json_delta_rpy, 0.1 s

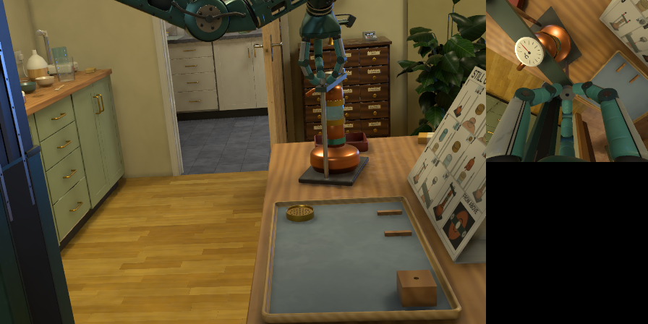R 579 286 262, 0 0 -100, 16 -99 0, 20, tips 0 -18 152, 16 9 152, -15 9 152. Base. Camera 625 -1021 484, -18 94 -30, 98 16 -9

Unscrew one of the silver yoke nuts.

{"arm": {"position": {"x": 0.8, "y": 0.3, "z": 0.2}, "rotation": {"roll": -0.2, "pitch": -0.2, "yaw": 7.4}, "grip": 0.03}}
